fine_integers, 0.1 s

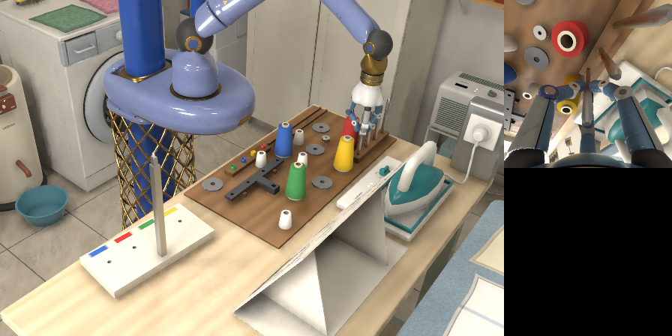R 577 119 111, 0 0 -100, 100 -1 0, 6, tips 0 -12 146, 9 5 146, -9 5 146. Base. Camera 1094 -1110 916, -47 65 -59, 79 61 4
57688,11896,11106,22309,22114,14,646,0,-1210,14574,947,539,14613,-925,536,14604,0,0,0

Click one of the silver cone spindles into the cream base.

57696,11907,12480,22313,22116,-5,0,0,-112,14002,-514,-257,13743,534,-255,13736,-2,-2,-1
